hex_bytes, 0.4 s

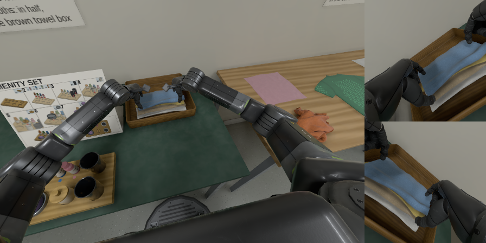R -27 495 546, -9 99 13, -37 -15 92, 42, tips 15 8 125, 15 85 125, 6 44 74, -10 40 66, -21 39 60. L -205 494 502, 12 98 17, 14 15 -98, 42, tips 15 -8 124, 15 -85 126, 7 -43 74, -10 -41 66, -22 -39 60. Base. Head -12 52. Camera 596, 0 80 60, 100 0 0

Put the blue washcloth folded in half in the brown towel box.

7FF7E373380B7FB80290780080080080080080080080080080080080080080080082180D7427D07F77F8908800800800800800800800800800800800800800800800800800800800800
